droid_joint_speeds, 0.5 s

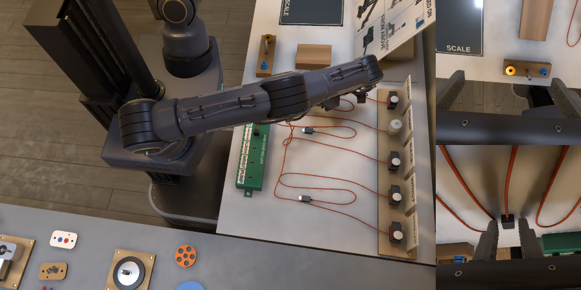R joints -16 85 17 49 -15 93 37, 433 62 19, -67 -1 -74, 0 -100 0, 25. L joints 3 3 -1 104 -21 73 3, 378 306 281, 0 0 -100, 0 -100 0, 110. Torso joints 530. Base. Camera 421 -554 1009, -21 40 -89, 97 17 -15

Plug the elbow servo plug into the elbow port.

[0.00, -0.08, 0.02, 0.09, -0.02, -0.05, -0.04, 1.00, 0.00, 0.00, 0.00, 0.00, 0.00, 0.00, 0.00, 0.00, 0.000, 0.000, 0.000, 0.000]
